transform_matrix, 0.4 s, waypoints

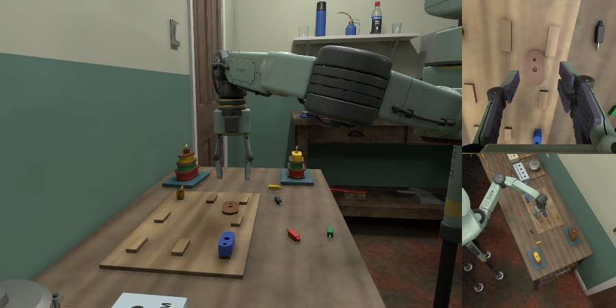R 666 -129 899, -1 0 -100, -100 6 1, 54. Base. Camera 685 650 1098, -2 -98 -20, -100 2 -1
matrix: -0.064 -0.998 -0.009 0.666 -0.998 0.064 -0.003 -0.129 0.003 0.009 -1.000 0.899; gripper: 0.054
base: 0.000 0.000 0.000

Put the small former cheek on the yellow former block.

matrix: -0.055 -0.998 -0.001 0.675 -0.998 0.055 0.000 -0.118 0.000 0.001 -1.000 0.878
